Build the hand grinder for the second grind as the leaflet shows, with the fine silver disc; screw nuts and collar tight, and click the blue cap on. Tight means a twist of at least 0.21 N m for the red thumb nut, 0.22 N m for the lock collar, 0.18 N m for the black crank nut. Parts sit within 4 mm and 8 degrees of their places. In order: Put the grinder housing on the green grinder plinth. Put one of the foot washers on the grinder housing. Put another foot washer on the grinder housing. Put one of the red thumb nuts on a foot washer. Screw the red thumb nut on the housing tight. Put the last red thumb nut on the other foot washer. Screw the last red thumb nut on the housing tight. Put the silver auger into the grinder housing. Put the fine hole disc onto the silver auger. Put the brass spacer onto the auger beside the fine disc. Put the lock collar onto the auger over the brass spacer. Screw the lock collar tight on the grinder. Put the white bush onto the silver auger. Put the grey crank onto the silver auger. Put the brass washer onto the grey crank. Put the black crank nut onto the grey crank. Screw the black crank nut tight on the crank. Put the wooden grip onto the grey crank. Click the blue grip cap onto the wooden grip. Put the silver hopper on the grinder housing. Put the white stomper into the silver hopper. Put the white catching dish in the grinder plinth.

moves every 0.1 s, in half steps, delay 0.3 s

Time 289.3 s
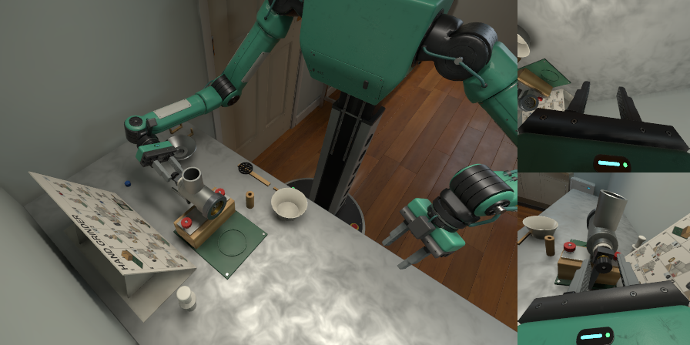C551 R442677385568522430445452432044e472671488 L579654315458589483533497406046e688631349

R500498502500500500460
R500498502500500500460
R500498502500500500474
hold
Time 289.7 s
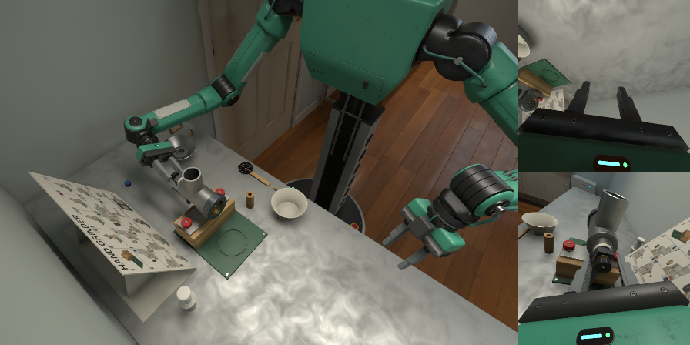C551 R442677385568522430445451432026e472671488 L579654315458589483533497406046e688631349

hold
R500498502516506483500
R500498502543516456500
R500498502563522436500
